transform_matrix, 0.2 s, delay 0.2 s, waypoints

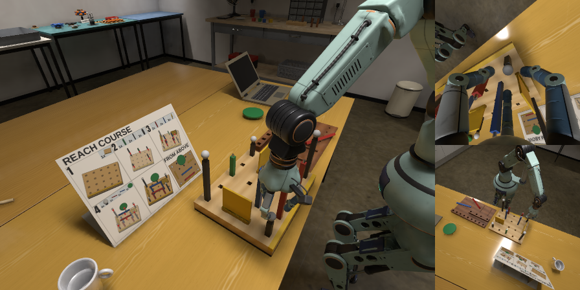R 299 428 884, 1 0 -100, 89 46 0, 52, tips 0 -34 147, 30 17 147, -29 16 147. Base. Camera 182 848 1373, 47 -67 -58, -82 -57 -1
matrix: -0.460 0.888 0.005 0.299 0.888 0.460 -0.003 0.428 -0.005 0.003 -1.000 0.884; gripper: 0.052; thumb: 0.000 -0.034 0.147; index: 0.030 0.017 0.147; middle: -0.029 0.016 0.147
base: 0.000 0.000 0.000

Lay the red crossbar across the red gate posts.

matrix: -0.459 0.888 0.003 0.305 0.888 0.459 -0.005 0.384 -0.006 0.000 -1.000 0.964; index: 0.029 0.017 0.147; middle: -0.030 0.017 0.146
